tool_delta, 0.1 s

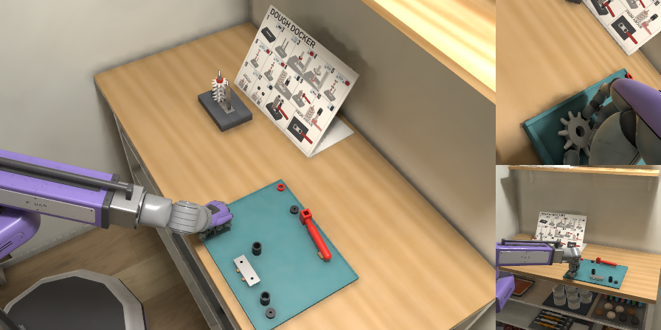R -94 1166 721, 0 100 0, 58 0 81, 24, tips 16 18 106, 16 79 105, 7 36 86, -8 31 78, -18 32 70. Base. Camera 1172, 0 78 63, 100 0 0

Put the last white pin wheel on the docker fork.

R500500502500500500495t501504498i501496500m500500500r500500499l500500500
